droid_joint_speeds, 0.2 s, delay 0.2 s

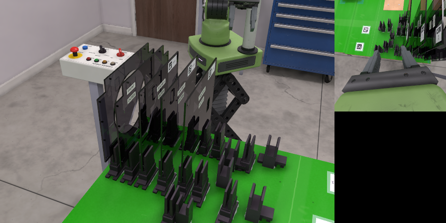R joints -57 2 24 115 17 21 -172, 168 410 445, 36 58 -74, 87 -50 3, 58. Torso joints 300. Camera 790 1294 832, -31 -76 -57, -93 38 0

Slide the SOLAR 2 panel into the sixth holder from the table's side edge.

[-0.73, 0.37, -1.16, -0.39, -0.30, 0.07, -0.03, 0.55, -0.002]
